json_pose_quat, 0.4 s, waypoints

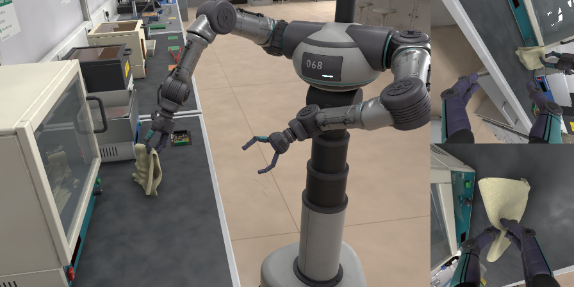R 474 -300 95, 52 -14 -85, -82 22 -53, 0, tips 0 -7 96, 8 2 97, -8 2 97. L 352 -57 88, 64 -58 -50, -8 -70 71, 60, tips 0 36 96, 8 -35 97, -8 -35 97. Camera 1039 396 569, -68 -57 -47, -62 78 -6
{"right": {"position": [0.474, -0.300, 0.095], "rotation": [0.168, -0.584, 0.762, -0.222], "gripper": 0.000, "thumb": [0.000, -0.007, 0.096], "index": [0.008, 0.002, 0.097], "middle": [-0.008, 0.002, 0.097]}, "left": {"position": [0.352, -0.057, 0.088], "rotation": [0.374, 0.861, 0.098, 0.331], "gripper": 0.060, "thumb": [0.000, 0.036, 0.096], "index": [0.008, -0.035, 0.097], "middle": [-0.008, -0.035, 0.097]}}

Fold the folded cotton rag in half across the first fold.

{"right": {"position": [0.425, -0.287, 0.065], "rotation": [0.239, -0.559, 0.731, -0.310], "thumb": [0.000, 0.004, 0.091], "index": [0.008, -0.007, 0.092], "middle": [-0.008, -0.007, 0.093]}, "left": {"position": [0.353, -0.057, 0.088], "rotation": [0.371, 0.863, 0.099, 0.328]}}
